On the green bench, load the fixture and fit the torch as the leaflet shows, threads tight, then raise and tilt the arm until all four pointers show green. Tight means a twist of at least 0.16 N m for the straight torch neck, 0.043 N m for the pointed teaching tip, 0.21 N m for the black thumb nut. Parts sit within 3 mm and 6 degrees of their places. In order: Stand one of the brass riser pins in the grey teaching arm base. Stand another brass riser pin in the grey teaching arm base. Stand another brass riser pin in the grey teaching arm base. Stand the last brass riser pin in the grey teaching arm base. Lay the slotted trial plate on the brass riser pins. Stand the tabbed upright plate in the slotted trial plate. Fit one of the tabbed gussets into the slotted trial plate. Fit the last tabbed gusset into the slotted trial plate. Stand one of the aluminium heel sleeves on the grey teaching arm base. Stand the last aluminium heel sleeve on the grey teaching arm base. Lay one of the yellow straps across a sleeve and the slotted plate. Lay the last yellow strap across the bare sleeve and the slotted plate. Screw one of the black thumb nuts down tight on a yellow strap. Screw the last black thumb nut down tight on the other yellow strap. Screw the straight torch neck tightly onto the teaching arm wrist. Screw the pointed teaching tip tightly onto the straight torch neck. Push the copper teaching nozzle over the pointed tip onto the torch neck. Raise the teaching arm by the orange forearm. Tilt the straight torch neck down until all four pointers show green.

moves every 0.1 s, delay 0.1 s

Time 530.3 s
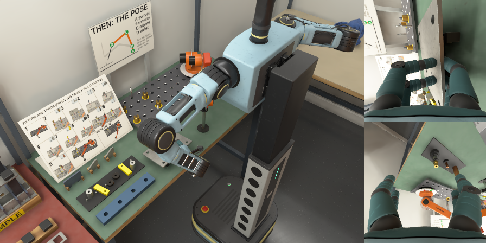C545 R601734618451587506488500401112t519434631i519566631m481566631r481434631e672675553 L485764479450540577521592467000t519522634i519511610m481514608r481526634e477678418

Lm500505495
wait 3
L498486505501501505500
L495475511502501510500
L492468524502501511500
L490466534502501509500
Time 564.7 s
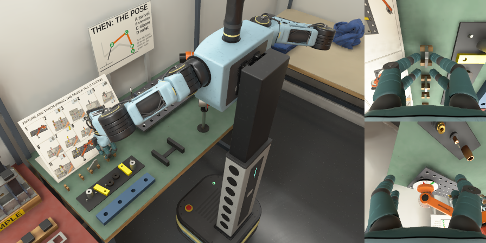C545 R577734620451587506488500401112t519434631i519566631m481566631r481434631e647675555 L414769477500600500574500433017t519516631i519483631m481483631r481517631e448670424

hold
hold
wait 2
Lt500495500i500505500m500505500r500496500
hold
Lt500495500i500505500
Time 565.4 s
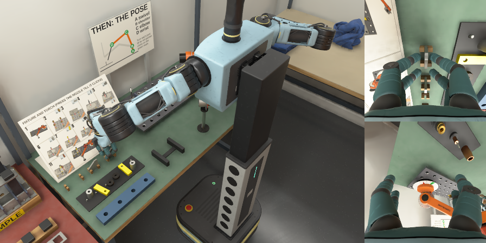C545 R577734620451587506488500401112t519434631i519566631m481566631r481434631e647675555 L414769477500600500574500433013t519514631i519485631m481485631r481516631e448671424

Lt500495500i500505500m500505500r500496501
Lt500495500i500505500m500505500r500496500
Lt500495500i500505500m500505500r500496500
Lt500500499i500500499m500505500r500495500
Lt500501499i500500499m500504500
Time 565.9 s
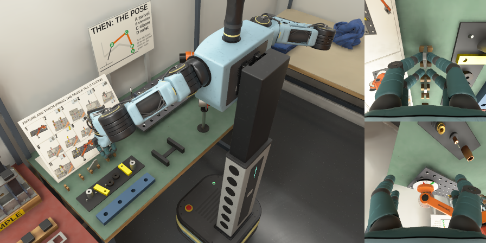C545 R577734620450587506488500401112t519434631i519566631m481566631r481434631e647675555 L414769477500600500574500433003t519509632i519490632m481492631r481510631e448671424

Lm500503500r500496500
Lt500495498i500507497m500506497r500494497
Lt500485493i500521489m500520488r500480489
L501497500t500477487i500533479m500531477r500469478
L501484500t500476485i500535475m500534474r500466475
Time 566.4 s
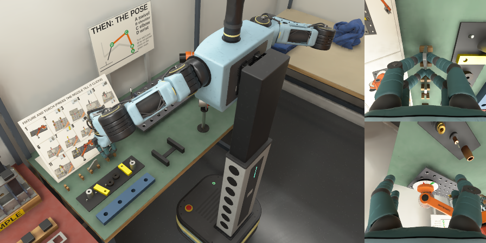C545 R577734620451587506488500401112t519434631i519566631m481566631r481434631e647675555 L414769477500600500574500433001t519508630i519491630m481496630r481506630e448671424

L501468500t500477486r500467475
L502451501
L507441505e515485484
L520445515e512490488
L535455527e506496494
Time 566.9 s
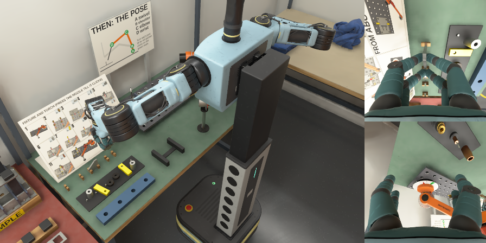C545 R577734620451587506488500401112t519434631i519566631m481566631r481434631e647675555 L415753478500600500574501433000t519507630i519492630m481496630r481506630e451666420

L545464536e498500501
L549469540e492504507
L549471544
L546473547
L539475553
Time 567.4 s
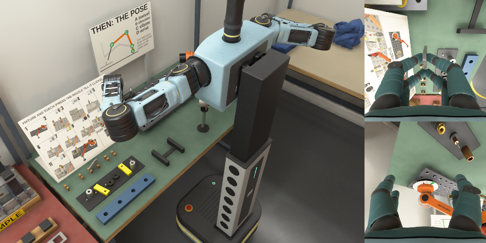C545 R577734620451587506488500401112t519434631i519566631m481566631r481434631e647675555 L434738494499600500574501433000t519507630i519492630m481496630r481506630e451666420

L529478559
L515483565e462518560
L502489568e466516567
L489493569e472510568
L481498567e480511567
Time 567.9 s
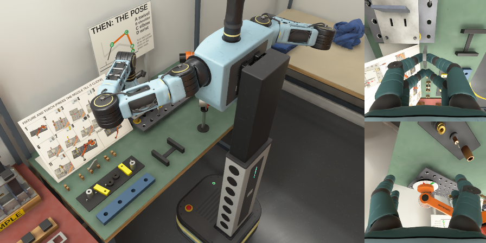C545 R577734620451587506488500401112t519434631i519566631m481566631r481434631e647674555 L442730520500600500574500433000t519507630i519492630m481496630r481506630e437673441

L477502564e487510563
L477507559e493510557
L483518543e497508542
L489529526
L495536511
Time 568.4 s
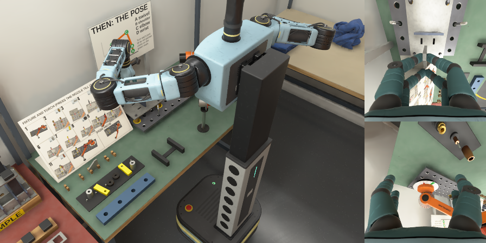C545 R577734621451587506488500401112t519434631i519566631m481566631r481434631e647674555 L433734544501600499574499433000t519507630i519492630m481496630r481506630e431677467

L498538503
L499536499
L499531498
L500521498
L500510498
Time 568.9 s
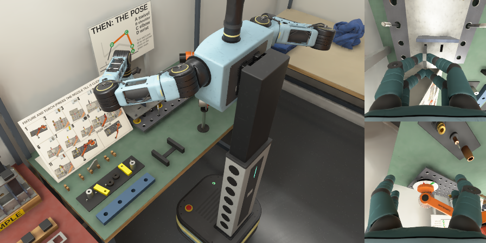C545 R577734621451587506488500401112t519434631i519566631m481566631r481434631e647675555 L432748546500600500574500433000t519507630i519492630m481496630r481506630e432683471

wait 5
Lt500478487i500535474
hold
hold
hold
L501500499500500501500
L503501500501500502500
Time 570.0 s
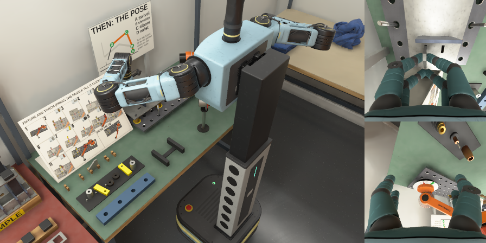C545 R577734621450587506488500401112t519434631i519566631m481566631r481434631e647675555 L432750546500600500574500433000t519507630i519492630m481496630r481506630e432684470

L505502502501500503500
L506503502501501504500
L505503503501501504500
L505504503501501504500
L504503502501500503500
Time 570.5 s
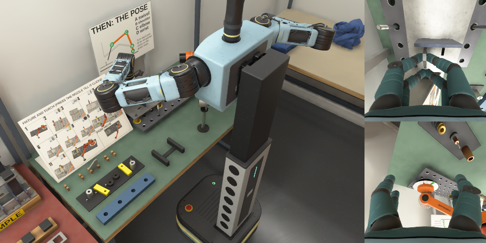C545 R577734621450587506488500401112t519434631i519566631m481566631r481434631e647675555 L434751547496600501573504432000t519507630i519492630m481496630r481506630e432684471

L502502500
L501503499
L500505498
L501506499
L501506499
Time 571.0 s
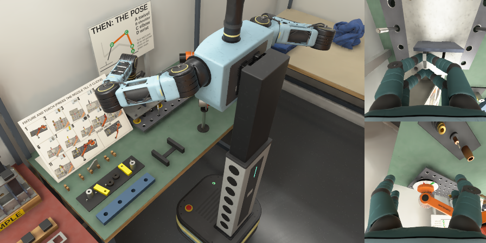C545 R577734621450587506488500401112t519434631i519566631m481566631r481434631e647675555 L435753548493600502573506432000t519507630i519492630m481496630r481506630e433685472

L501506499
L500505499
hold
L500499499
hold
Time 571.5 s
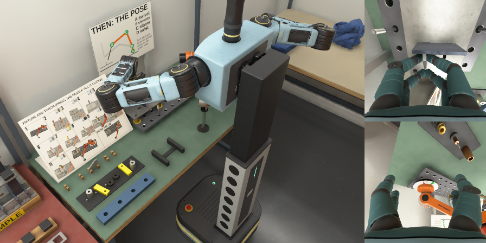C545 R577734621450587506488500401112t519434631i519566631m481566631r481434631e647675555 L435755548493600502573506432000t519507630i519492630m481496630r481506630e433686472

hold
hold
hold
hold
Lt500479488i500534475m500531476r500469477
L500500498t500490496i500518491m500516491r500484491
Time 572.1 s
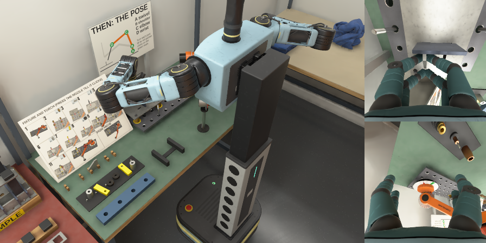C545 R577734621450587506488500401112t519434631i519566631m481566631r481434631e647675555 L435755548493600502573506432000t519507630i519492630m481496630r481506630e433686472

Lt500501500i500499500m500499500r500501500
Lt500502500i500498500m500498500r500502500
L500498499t500504500i500496500m500496500r500504500
L500484499t500506500i500495500m500492500r500506500
L501467498t500507501i500494500m500492500r500506500
L502450492t500504501i500497501m500493501
L504444484r500503501
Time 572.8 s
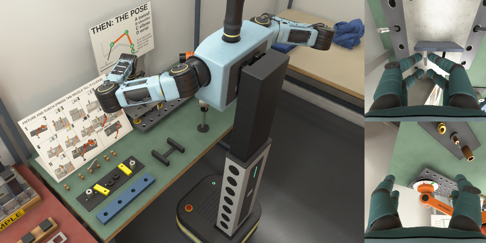C545 R577734621451587506488500401112t519434631i519566631m481566631r481434631e647675555 L435750548493600502573506432012t519514630i519486631m481489630r481512630e432684471

L509453465
L513467446499500499500
L516479433m500499500r500501500
L515484427
L511488426499500498500
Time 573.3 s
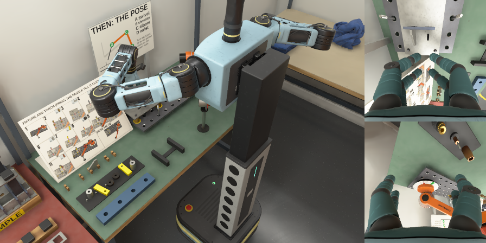C545 R577734621450587506488500401112t519434631i519566631m481566631r481434631e647675555 L438733533493600503573507432015t519515631i519484632m481485631r481515631e432677455

L503490426
L492494427498499498500
L482498429498499498500
L471503432498499497500
L462506436e541482461
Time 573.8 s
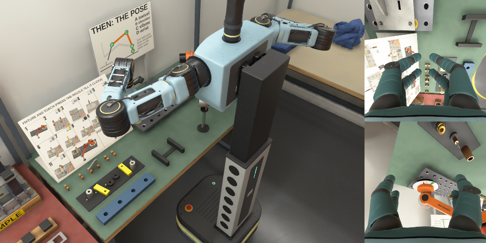C545 R577734620450587506488500401112t519434631i519566631m481566631r481434631e647675555 L438729502495600502573505432015t519515631i519484632m481484631r481516631e446668425

L455509441499499498500e533488473
L450511446e522495484
L447513449499499499500
L446514450499500499500
L447516452499500499500
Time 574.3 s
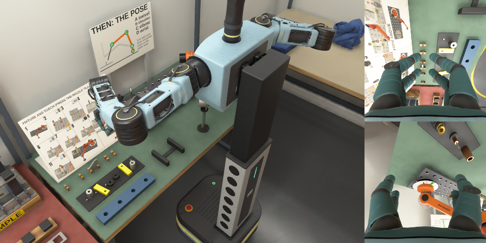C545 R577734620450587506488500401112t519434631i519566631m481566631r481434631e647675555 L420733477498600501574502433015t519515631i519484632m481484631r481516631e460662413

L450518454499500499500
L461526465
L475534478
L488539490
L496540496
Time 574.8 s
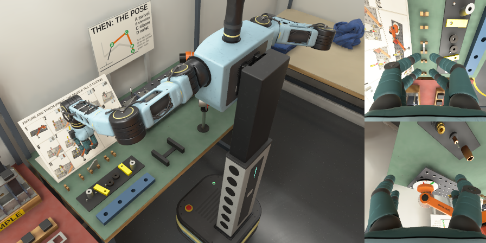C545 R577734620450587506488500401112t519434631i519566631m481566631r481434631e647675555 L401742460501600501574500433015t519515631i519484632m481484631r481516631e457663415

L500537500499500501500
L501532500
L501522501
hold
hold
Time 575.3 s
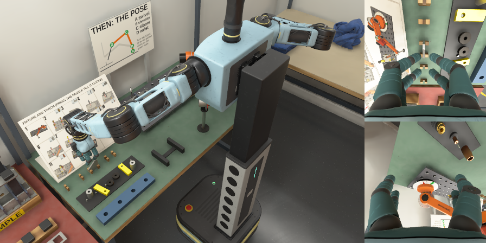C545 R577734620451587506488500401112t519434631i519566631m481566631r481434631e647675555 L399757459500600500574500433015t519515631i519484632m481484631r481516631e453666419

hold
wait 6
L501500501
hold
hold
hold
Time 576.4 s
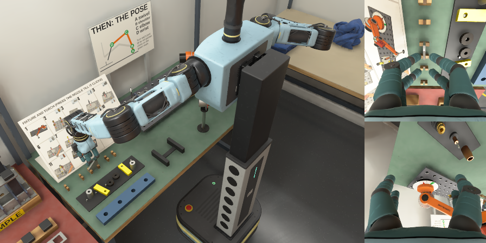C545 R577734620451587506488500401112t519434631i519566631m481566631r481434631e647675555 L400758460500600500574500433015t519515631i519484632m481484631r481516631e453666419

L499511501
L499522502
L499529502
L499528502
L500520501
hold
